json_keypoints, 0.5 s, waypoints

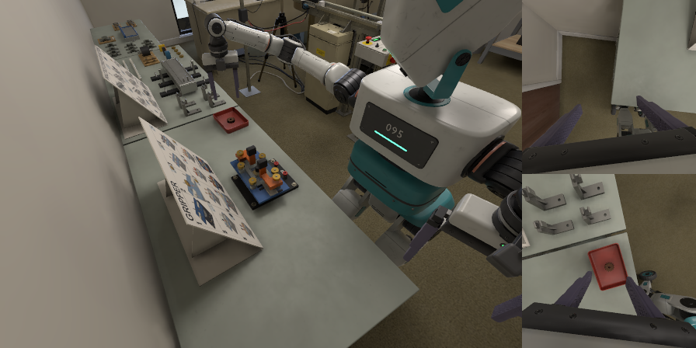R 340 -621 134, 0 0 -100, -91 42 0, 80. L 346 293 206, 0 0 -100, 23 -97 0, 128. Base. Camera 684 266 651, -32 -60 -73, -85 52 -5
{"right": {"points": [340.6, -620.6, 254.3, 385.7, -641.5, 134.2, 294.9, -599.8, 134.4]}, "left": {"points": [345.7, 292.9, 326.4, 362.9, 220.9, 206.4, 329.0, 365.0, 206.5]}, "base": [0.0, 0.0, 0.000]}

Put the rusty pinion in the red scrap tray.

{"right": {"points": [339.3, -621.5, 277.5, 384.4, -642.7, 157.5, 293.7, -600.7, 157.6]}, "left": {"points": [345.6, 292.9, 327.1, 362.8, 221.0, 207.1, 328.9, 365.1, 207.1]}, "base": [-0.1, 0.0, 0.000]}
